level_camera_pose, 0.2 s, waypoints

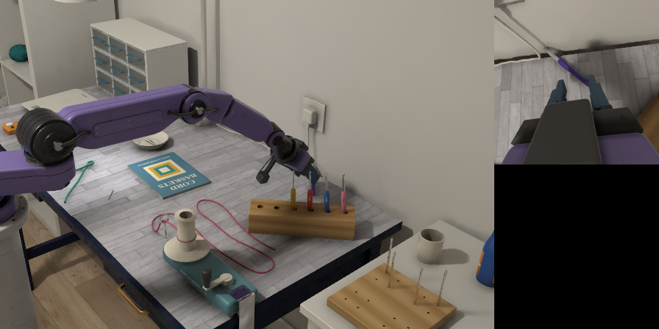R 170 758 1331, 47 75 46, 69 0 -72, 44. Camera 813, 1 48 88, 100 -2 0
R543689583547575546569500428044

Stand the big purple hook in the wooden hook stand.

R547693584550570550570500429044
